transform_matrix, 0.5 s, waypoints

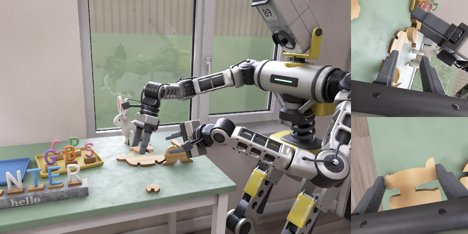R 601 -189 886, 36 12 -92, -11 -98 -17, 81. L 522 -96 916, 33 -84 -44, 1 -46 89, 36. Base. Camera 967 653 1267, -50 -82 -28, -86 52 2
right matrix: 0.926 -0.110 0.362 0.601 -0.163 -0.979 0.119 -0.189 0.342 -0.169 -0.924 0.886; gripper: 0.081
left matrix: 0.945 0.007 0.327 0.522 0.294 -0.458 -0.839 -0.096 0.144 0.889 -0.435 0.916; gripper: 0.036
base: 0.000 0.000 0.000

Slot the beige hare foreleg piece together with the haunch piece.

right matrix: 0.929 -0.060 0.364 0.583 -0.116 -0.984 0.134 -0.179 0.350 -0.167 -0.922 0.902; gripper: 0.066
left matrix: 0.927 0.026 0.375 0.534 0.373 -0.178 -0.910 -0.118 0.043 0.984 -0.175 0.902
